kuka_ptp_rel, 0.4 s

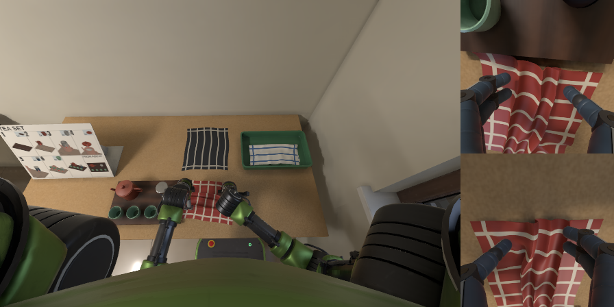R joints -53 -14 108 -31 -70 -124, 317 12 797, -2 0 -100, -100 -3 2, 69, tips 0 -44 146, 12 42 146, -12 43 147. L joints -7 -31 120 -7 -51 -168, 327 200 797, -2 0 -100, 100 3 -2, 71, tips 0 45 145, 12 -43 146, -12 -42 147. Torso joints 667. Base. Camera 97 2 1655, 48 1 -87, 2 -100 0

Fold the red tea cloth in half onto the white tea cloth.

R: PTP_REL {A1 -2.74, A2 -1.32, A3 2.31, A4 0.35, A5 -3.00, A6 1.59}
R: GRIP(54.8)
R: SET_thumb({thumb_x 0.0, thumb_y 8.2, thumb_z -0.1})
R: SET_index({index_x 0.0, index_y -7.9, index_z 0.0})
R: SET_middle({middle_x 0.0, middle_y -7.6, middle_z -0.1})
L: PTP_REL {A1 -2.00, A2 -2.32, A3 2.49, A4 -2.62, A5 -2.08, A6 4.78}
L: GRIP(56.5)
L: SET_thumb({thumb_x 0.0, thumb_y -7.7, thumb_z 0.0})
L: SET_index({index_x 0.0, index_y 7.9, index_z 0.0})
L: SET_middle({middle_x 0.0, middle_y 8.2, middle_z 0.0})
